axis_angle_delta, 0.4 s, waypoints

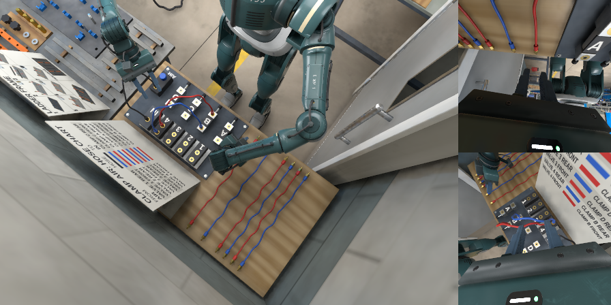R 495 -75 295, 23 58 -78, 93 -36 0, 39. L 398 263 114, -65 11 -75, -19 -98 3, 21. Base. Camera 640 366 1208, -15 -12 -98, -62 79 0

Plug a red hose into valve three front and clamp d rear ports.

right position: -2.9 0.6 1.1; rotation: 0.00 -0.02 -1.00 7.2; gripper: 4.3
left position: -4.5 0.9 -6.5; rotation: 0.16 0.69 0.70 14.6; gripper: 2.5
base: 0.0 0.0 0.0
